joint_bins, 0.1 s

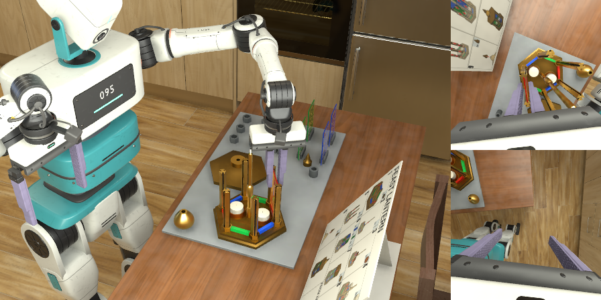R joints 118 71 -74 127 126 -116 67, 274 -291 1167, 0 0 -100, 0 -100 0, 128. L joints 104 30 -102 79 -77 88 1, 535 168 1022, 0 0 -100, -73 -68 0, 16. Torso joints 398. Base. Camera 1096 -835 1997, -46 65 -61, 82 57 -1

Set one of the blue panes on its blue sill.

128 128 128 128 128 128 128 255 128 128 128 128 128 128 128 32 128 128 128 128
